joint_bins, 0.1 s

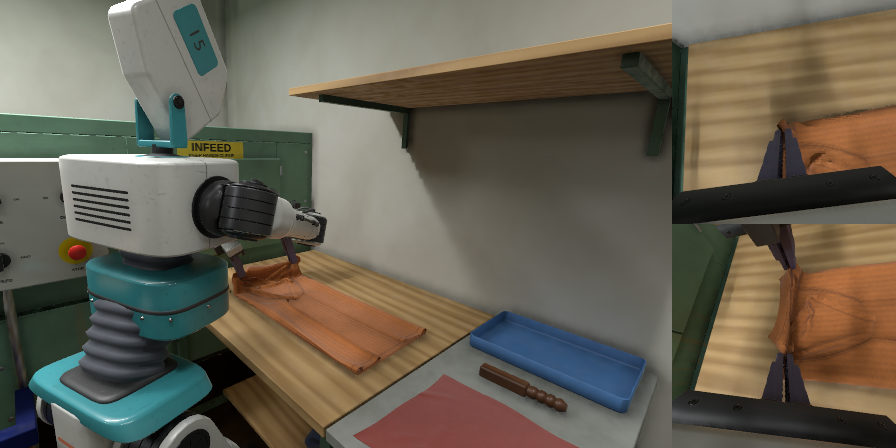R joints 72 -5 -90 95 -138 93 -55, 437 129 835, 49 9 -86, -37 -88 -30, 5. L joints 90 15 -103 65 -97 60 32, 649 60 835, 34 -13 -93, -36 -93 -1, 6. Torso joints 316. Base. Camera -439 -658 1257, 88 43 -21, 45 -89 3

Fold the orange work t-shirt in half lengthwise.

127 130 128 132 128 131 133 0 128 127 128 130 127 128 132 0 128 128 128 128
